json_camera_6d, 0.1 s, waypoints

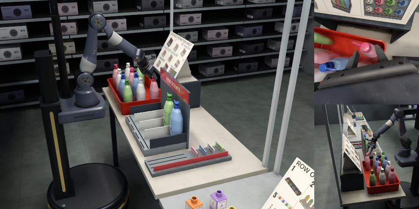R -32 -190 2244, 39 56 73, 74 28 -61, 50. Base. Camera 1799, -1 -90 -43
{"arm": {"position": [-0.032, -0.190, 2.244], "rotation": [0.551, -0.779, 0.299, 0.736, 0.284, -0.615], "gripper": 0.050}, "base": [0.000, 0.000, 0.000]}

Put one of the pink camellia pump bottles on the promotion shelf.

{"arm": {"position": [-0.028, -0.183, 2.253], "rotation": [0.551, -0.781, 0.294, 0.732, 0.283, -0.620], "gripper": 0.050}, "base": [0.000, 0.000, 0.000]}
